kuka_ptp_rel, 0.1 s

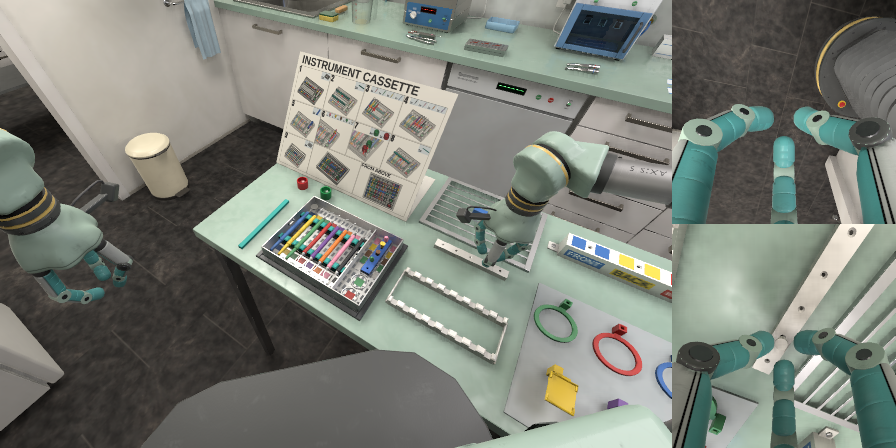R joints 85 73 -99 112 -125 92 -122, 405 -407 39, 0 0 -100, 70 -72 0, 19, tips 0 -18 147, 15 9 147, -15 8 147. L joints 101 60 -99 120 -119 105 -66, 419 290 144, 0 0 -100, -4 -100 0, 20, tips 0 18 146, 16 -9 147, -15 -9 147. Torso joints 418. Base. Head -11 49. Camera 102 -16 567, 65 -13 -75, -20 -98 0

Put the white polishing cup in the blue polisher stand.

R: GRIP(19.1)
L: GRIP(20.3)
